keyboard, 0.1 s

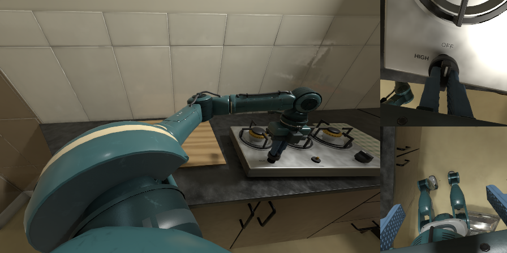R 377 1 4, 0 100 0, 50 0 -87, 110. L 328 351 345, 0 100 -1, 100 0 0, 11. Base. Head 60 34. Camera 480, 0 56 83, 100 0 0

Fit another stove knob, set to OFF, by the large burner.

L> f1 x11
